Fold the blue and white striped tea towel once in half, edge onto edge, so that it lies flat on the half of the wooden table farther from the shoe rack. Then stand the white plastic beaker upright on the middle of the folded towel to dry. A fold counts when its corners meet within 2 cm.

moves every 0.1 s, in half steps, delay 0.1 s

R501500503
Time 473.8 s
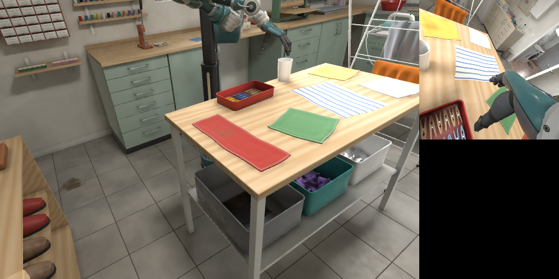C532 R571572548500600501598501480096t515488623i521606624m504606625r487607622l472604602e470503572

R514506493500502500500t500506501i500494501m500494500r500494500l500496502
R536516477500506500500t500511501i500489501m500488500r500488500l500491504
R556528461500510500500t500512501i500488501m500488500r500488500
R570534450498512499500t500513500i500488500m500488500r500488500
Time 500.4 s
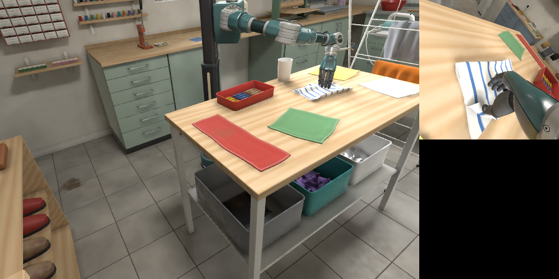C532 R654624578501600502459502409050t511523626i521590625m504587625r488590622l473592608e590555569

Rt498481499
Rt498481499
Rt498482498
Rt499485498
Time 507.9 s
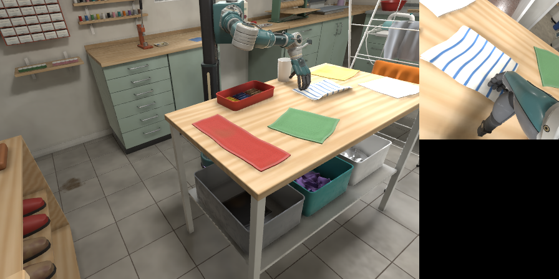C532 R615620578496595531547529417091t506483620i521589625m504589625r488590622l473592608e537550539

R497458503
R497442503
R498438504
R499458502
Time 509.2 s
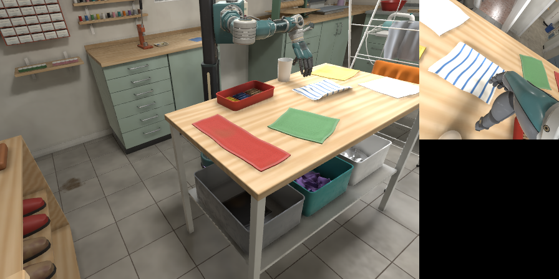C532 R615599577498597526543524413096t514489623i521603625m504602625r488603622l472600605e536544539

R487424560478516501500
R478458595478516501500e600466526
R473484613480514502500e616452540
R470496614480514502500e624438556
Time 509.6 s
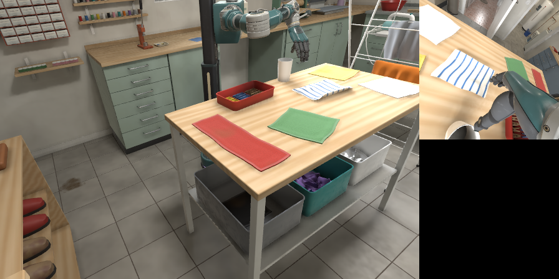C532 R611585593500600509532508406096t515487623i521606624m504606625r488607622l472604602e557536545

R472510604484510502500e614442565
R476518590488508502500e596446566
R479526567e569464556
R486526548e545474541
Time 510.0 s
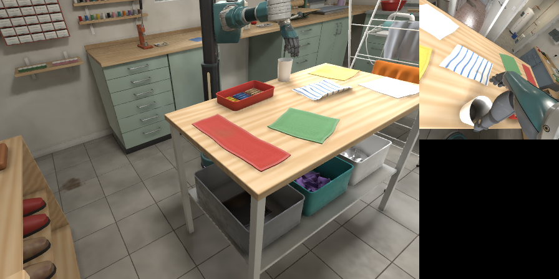C532 R606589610500600500526500403096t515487623i521605624m504606625r488607622l472604602e578525558

R491518526e521486522
hold
hold
hold
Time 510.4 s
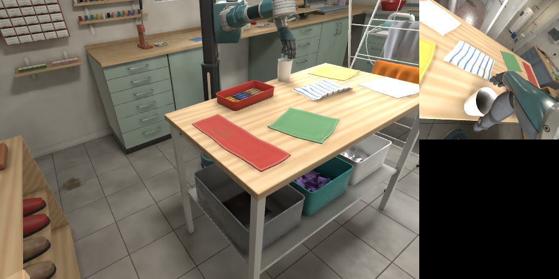C532 R605591613500600500526500403096t515487623i521605624m504606625r488607622l472604602e581524562

hold
hold
R490514498e494494498
R483530493e493490497
R487542494e500488504
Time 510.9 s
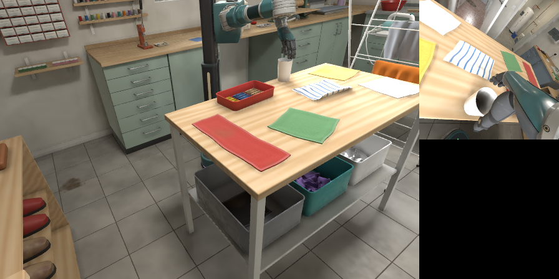C532 R604593612500600500526500403096t515487623i521605624m504606625r488607622l472604602e580522561

R494548498e509496510
R499544502e513506510
R498534504
R498520504
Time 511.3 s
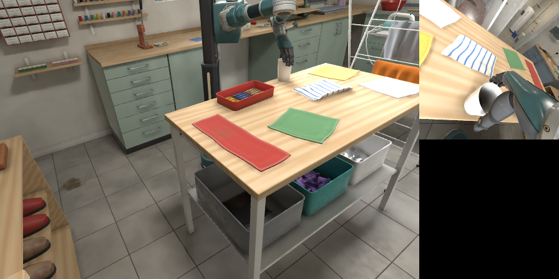C532 R603602611500600500526500403096t515487623i521605624m504606625r488607622l472604602e582522563

hold
hold
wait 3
Rt500511501i500490501m500494500r500494500l501496502
Rt500516501i500485501m500489500r500489500l501492504
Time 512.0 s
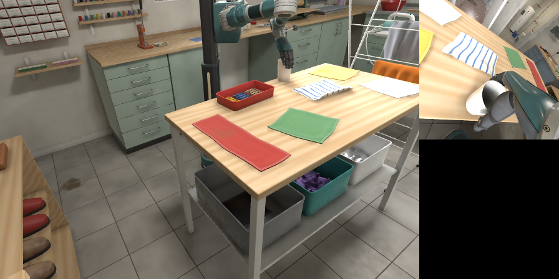C532 R603604612500600500526500403096t515488623i521605624m504606625r488607622l472604602e583524564

Rt500515501i500486501m500488500r500489500l501492504
Rt500513500i500488500m500488500r500489500l500494503
Rt500506500i500495500m500488500r500489500l500493503
Ri500499500m500501500r500493500l500493502
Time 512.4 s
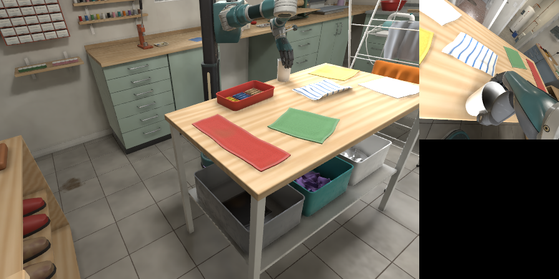C532 R603604612500600500526500403071t515504624i521589625m504591625r488592622l472595607e583524564

Rt500512501i500497501m500502500
Rt500519500i500493501m500500499
Rt500519499i500490500m500496499r500498500
Rt500517499i500489500m500494500
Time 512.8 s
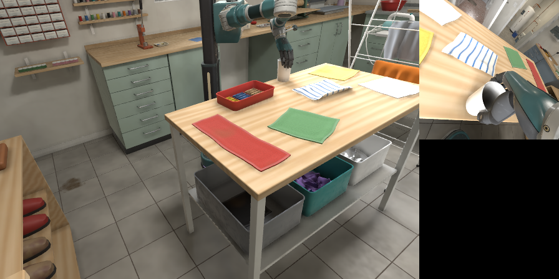C532 R603604612500600500526500403071t516506625i521591626m504593625r488588622l473589609e583524564

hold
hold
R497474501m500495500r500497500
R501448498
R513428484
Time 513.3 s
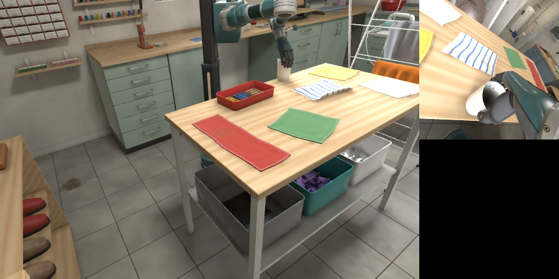C532 R603601611500600500526500403070t516507625i521590626m504593625r488588622l473589609e581521562

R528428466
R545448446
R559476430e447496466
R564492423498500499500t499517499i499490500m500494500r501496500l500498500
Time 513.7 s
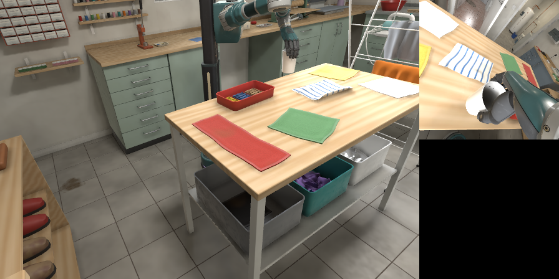C532 R609589605500600501526501403068t516508625i521588626m504592625r487589622l473589609e573517557

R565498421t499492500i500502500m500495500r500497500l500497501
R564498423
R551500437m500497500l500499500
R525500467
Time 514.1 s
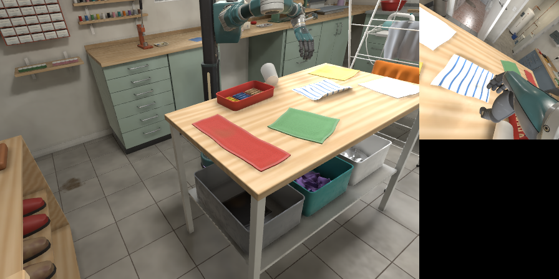C532 R624588586499600500526501403056t515513624i521583626m504584625r488584622l472586609e564519551

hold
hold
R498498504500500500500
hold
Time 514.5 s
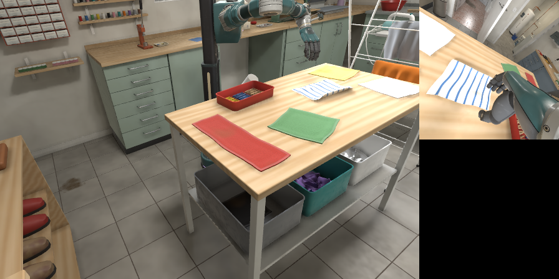C532 R626588584500600500526500403058t515511624i521583626m504583625r487584622l472586609e564520551

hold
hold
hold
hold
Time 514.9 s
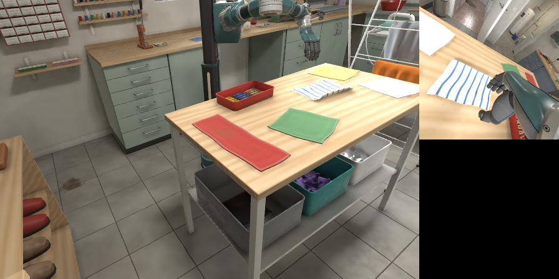C532 R626588584499600500526501403058t515511624i521583626m504583625r487584622l472586609e564520551

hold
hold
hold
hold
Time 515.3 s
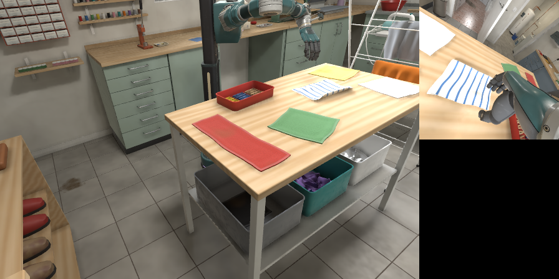C532 R626588584499600500526501403058t515511624i521583626m504583625r487584622l472586609e564520551

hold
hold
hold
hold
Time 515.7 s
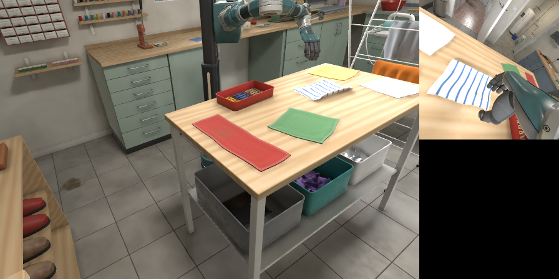C532 R626588584499600500526501403058t515511624i521583626m504583625r487584622l472586609e564520551

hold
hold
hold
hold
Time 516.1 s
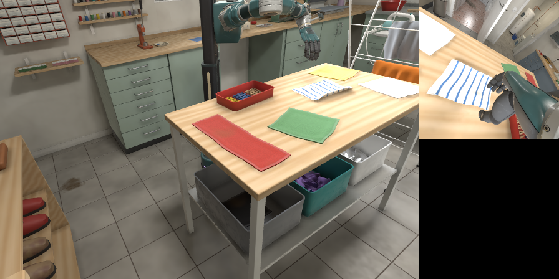C532 R626588584499600500526501403058t515511624i521583626m504583625r487584622l472586609e564520551

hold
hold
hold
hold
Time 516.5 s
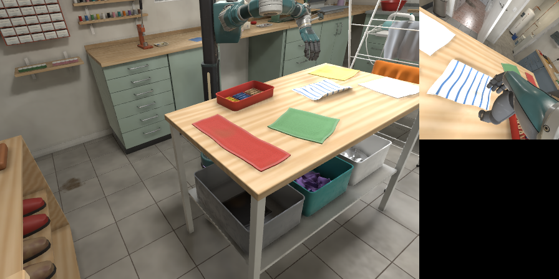C532 R626588584499600500526501403058t515511624i521583626m504583625r487584622l472586609e564520551

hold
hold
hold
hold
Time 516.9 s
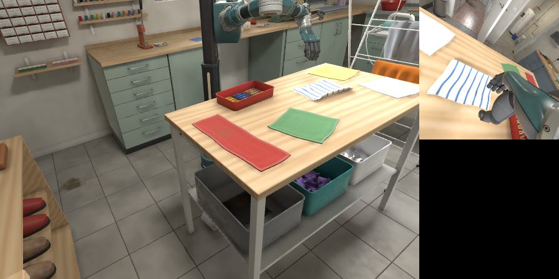C532 R626588584499600500526501403058t515511624i521583626m504583625r487584622l472586609e564520551

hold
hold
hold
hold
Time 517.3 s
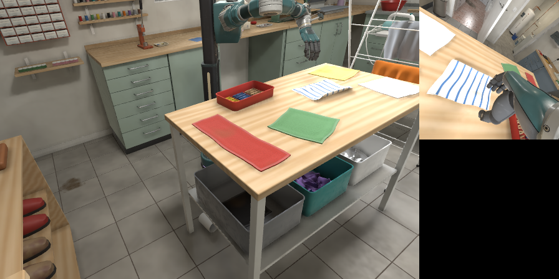C532 R626588584499600500526501403058t515511624i521583626m504583625r487584622l472586609e564520551

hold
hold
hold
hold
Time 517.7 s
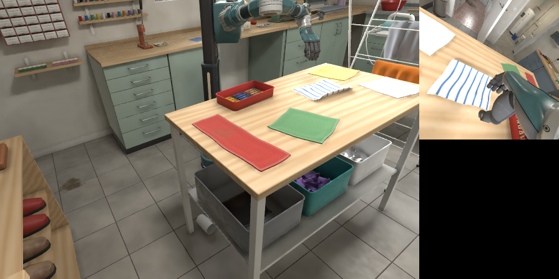C532 R626588584499600500526501403058t515511624i521583626m504583625r487584622l472586609e564520551

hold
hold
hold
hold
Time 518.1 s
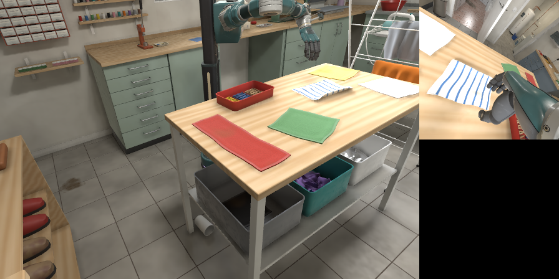C532 R626588584499600500526501403058t515511624i521583626m504583625r487584622l472586609e564520551

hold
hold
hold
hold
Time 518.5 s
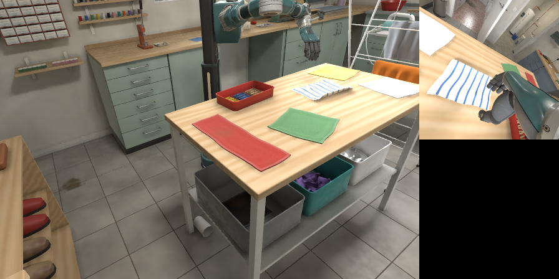C532 R626588584499600500526501403058t515511624i521583626m504583625r487584622l472586609e564520551

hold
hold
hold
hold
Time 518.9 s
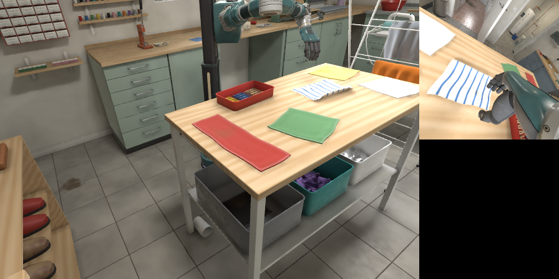C532 R626588584499600500526501403058t515511624i521583626m504583625r487584622l472586609e564520551

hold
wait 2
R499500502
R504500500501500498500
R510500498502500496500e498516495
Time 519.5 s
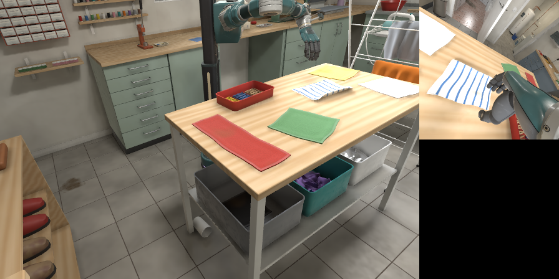C532 R626589584500600500526501403058t515511624i521583626m504583625r487584622l472586609e564520551

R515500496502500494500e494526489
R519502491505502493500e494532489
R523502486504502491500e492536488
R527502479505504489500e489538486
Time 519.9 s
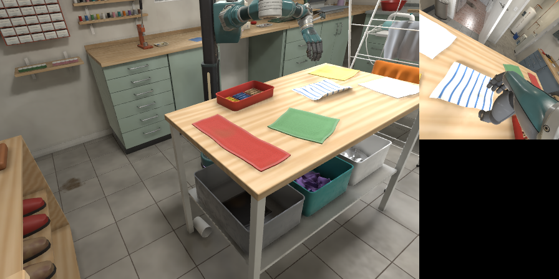C532 R630589582504600503525502403058t515511624i521583626m504583625r487584622l472586609e563526549

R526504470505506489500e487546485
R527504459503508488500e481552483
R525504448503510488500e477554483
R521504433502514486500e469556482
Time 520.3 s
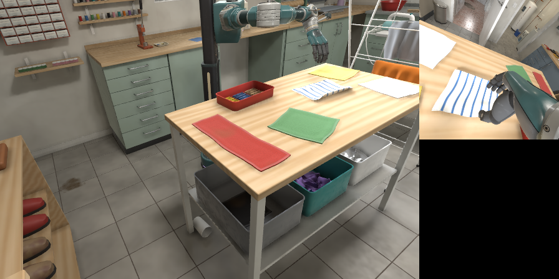C532 R636590576510599506522503403058t515511624i521583626m504583625r487584622l472586609e561533547

R513504416499516487500e466554483
R504506401497520488500
R492506388493522491500
R478504375489526491500
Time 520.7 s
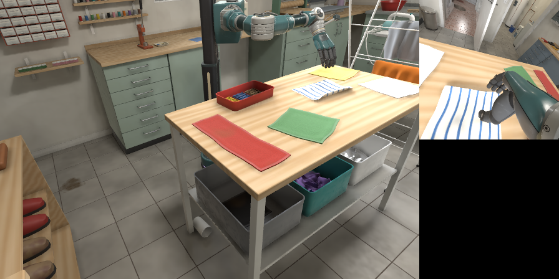C532 R640591559520598504511502401058t515511624i521583626m504583625r487584622l472586609e554543543

R462504361485528494500
R447502352484530497500
R429496347480530500500
R412488346478532501500
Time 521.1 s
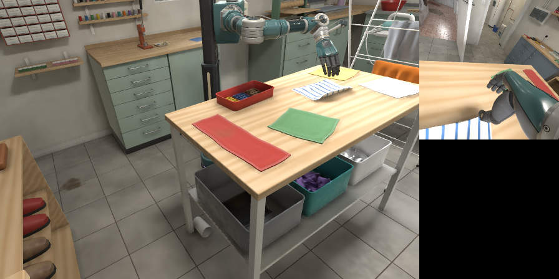C532 R632592525523597489489492401058t515511624i521583626m504583625r487584622l472586609e540545540

R398480349476532505500
R387470355474532509500
R381458363471532511500
R378448375470530513500
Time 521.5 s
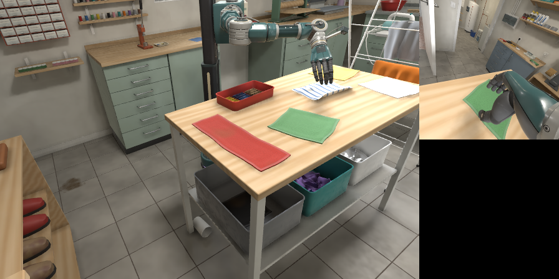C532 R614588496516594471470477407058t515511624i521583626m504583625r487584622l472586609e530545539

R379440388471528516500
R381432402473526517500
R387426418474526515500
R396422433474524515500e472498503
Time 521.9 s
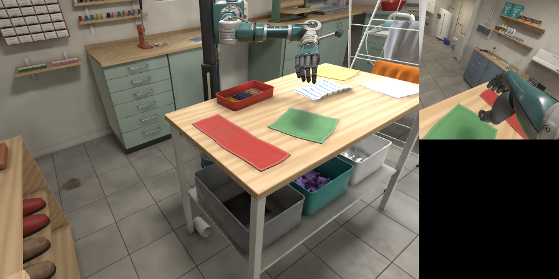C532 R585574467496586449455453424058t515511624i521583626m504583625r487584622l472586609e518543539

R407422444476520516500e477496503
R420422454478518515500e481494503
R432426466481516514500e490494502
R443434475482514512500e493498501
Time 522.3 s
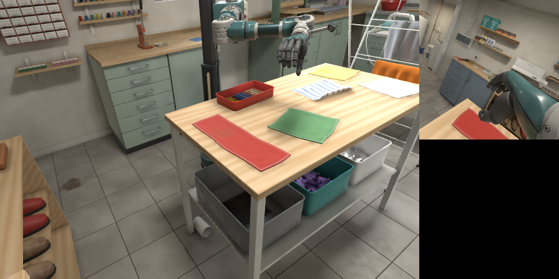C532 R566558455480576438451437440058t515511624i521583626m504583625r487584622l472586609e514542539

R452442481484512511500e496498500
R462452488487508510500e498498499
R473464492491506507500e500502500
R484474497494504504500
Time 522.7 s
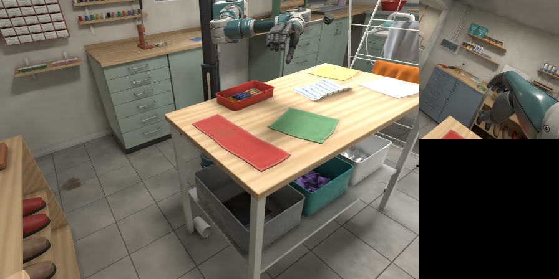C532 R557546450469567433452428450058t515511624i521583626m504583625r487584622l472586609e512542539

R491484500
R495492502497502501500
R497498503
hold
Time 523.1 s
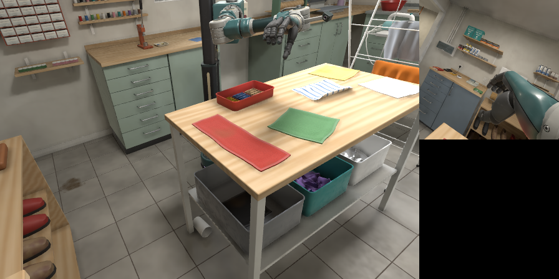C532 R555543450467565432452426453058t515511624i521583626m504583625r487584622l472586609e512542539

hold
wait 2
R500496504e503496499
Re504496500
R500496504e503498499
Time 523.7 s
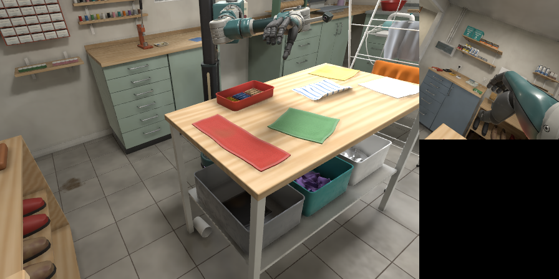C532 R555543450467565432452426453058t515511624i521583626m504583625r487584622l472586609e513542539

Re503502499
Re503502499
hold
hold
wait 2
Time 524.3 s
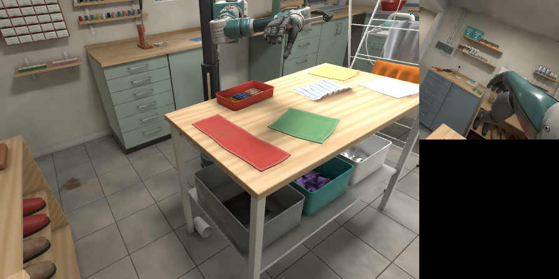C532 R555543450467565432452426453058t515511624i521583626m504583625r487584622l472586609e513542539

R498496504
R498494504
R499492502
R499490502499500497500
R499488502
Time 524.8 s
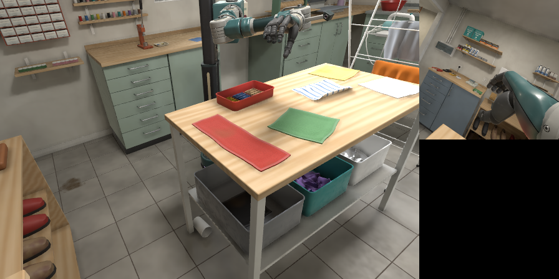C532 R555542450468565432451427453058t515511624i521583626m504583625r487584622l472586609e513542539

R498486504499502497500
R501484503499502497500
R501484503497502497500
R499484502498502495500
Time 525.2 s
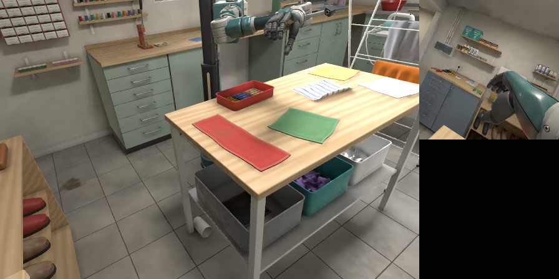C532 R556539449468565431449427454058t515511624i521583626m504583625r487584622l472586609e515541539

R497482501
R497482501500502496500
R499482502498502495500e509504500
R499484502498502495500e510504498
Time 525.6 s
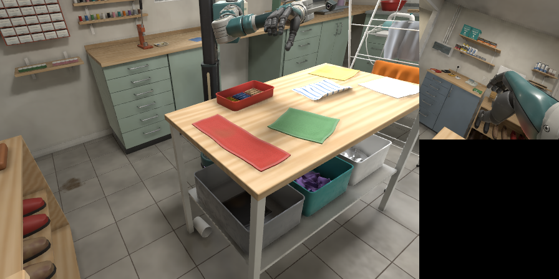C532 R556536449469566432446429455058t515511624i521583626m504583625r487584622l472586609e516541539

R495486502501502494500
R491488500501504494500
R489488500501504492500
R489492500501504492500
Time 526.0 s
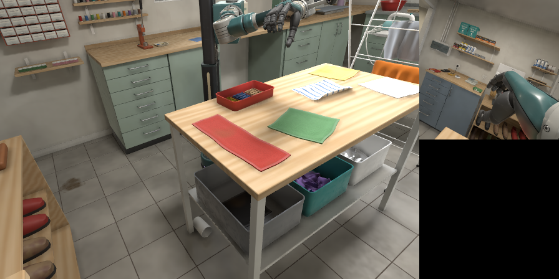C532 R555534448471567432442431456058t515511624i521583626m504583625r487584622l472586609e517541539

R487496501503506493500
R483500499503506493500
R479504498504506491500
R473510497506508492500
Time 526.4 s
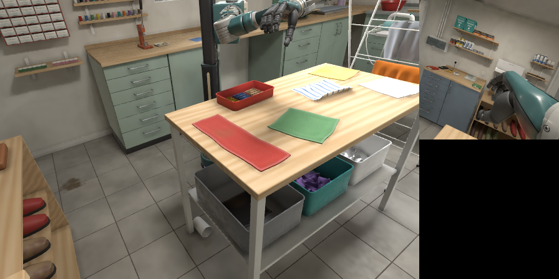C532 R553534448472571435437436457058t515511624i521583626m504583625r487584622l472586609e518541539

R469514497508508492500
R465518496508508491500
R460524496508510491500e493502501
R456528496508512491500e488502502
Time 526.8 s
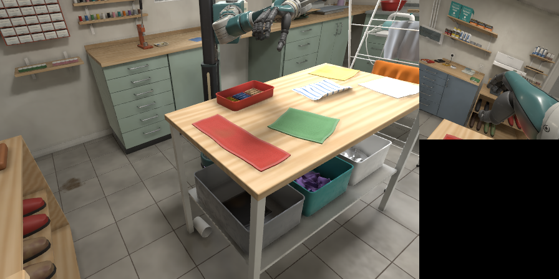C532 R545538446473577442429443458058t515511624i521583626m504583625r487584622l472586609e516541539

R449534497510512491500e484500502
R442536499513512490500e481498503
R436540501513514490500e480498502
R431544503513514490500e476494505
